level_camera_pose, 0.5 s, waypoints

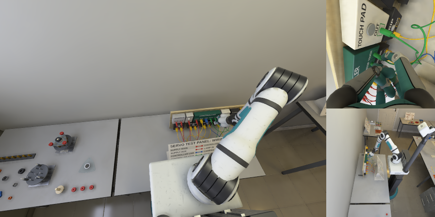R 437 882 533, -10 86 50, -51 38 -77, 25, tips 0 33 88, 16 -5 147, -9 -8 125, -10 14 146, 19 3 102. Base. Camera 1875, 0 80 60, 100 0 0
R609720383490586550449538423025t500500500i500500500m500500500r500500500l500500500 B500500500

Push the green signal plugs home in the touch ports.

R609722383489586550449538423028t500495512i500500501m496490485l501503491
